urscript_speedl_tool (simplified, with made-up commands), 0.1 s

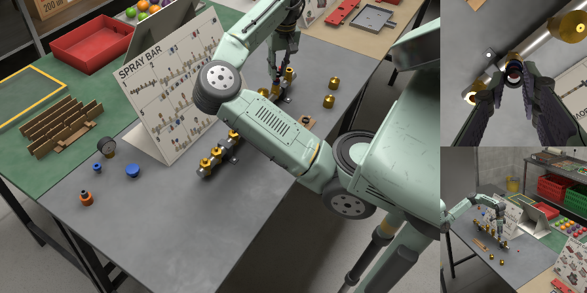R 180 698 936, 0 100 0, -97 0 -25, 22. Base. Camera 830, 0 75 67, 100 0 0

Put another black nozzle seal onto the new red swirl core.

speedl(in_tool([0.001, 0.000, 0.022, 0.00, 0.00, 0.00]), a=5)
rq_move(217)
set_base([0.000, 0.000, 0.00])
